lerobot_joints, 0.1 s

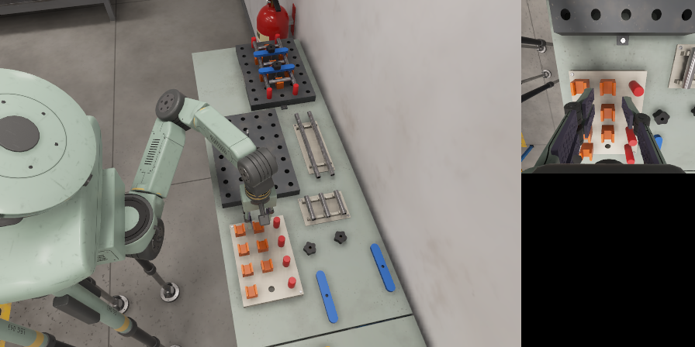R joints -69 105 60 127 59 103 24, 546 5 105, 0 -1 -100, 100 -1 0, 41. Torso joints 581. Base. Camera 462 -431 1006, 11 54 -84, 98 -20 0
{"j1.pos": -69.2, "j2.pos": 104.8, "j3.pos": 59.7, "j4.pos": 127.3, "j5.pos": 58.9, "j6.pos": 103.1, "j7.pos": 24.4, "grip.pos": 34, "t1.pos": 581.2, "forward.pos": 0.0, "left.pos": 0.0, "turn_left.pos": 0.0}

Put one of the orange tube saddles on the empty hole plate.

{"j1.pos": -69.2, "j2.pos": 104.6, "j3.pos": 60.0, "j4.pos": 127.8, "j5.pos": 59.4, "j6.pos": 102.7, "j7.pos": 24.3, "grip.pos": 34, "t1.pos": 581.2, "forward.pos": 0.0, "left.pos": 0.0, "turn_left.pos": 0.0}
